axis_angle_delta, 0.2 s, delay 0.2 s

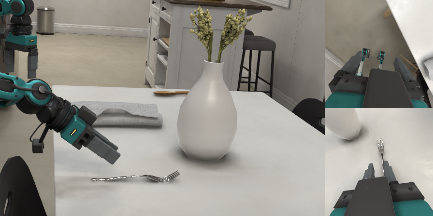R 183 -653 805, 59 -54 -59, -68 -74 0, 31. L 472 -25 829, 0 0 -100, 0 -100 0, 94. Camera -680 -1353 1232, 80 53 -27, 57 -81 8

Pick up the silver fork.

right position: -0.8 -0.6 -0.9; rotation: -0.89 -0.14 -0.43 0.4
left position: 0.0 0.0 0.0
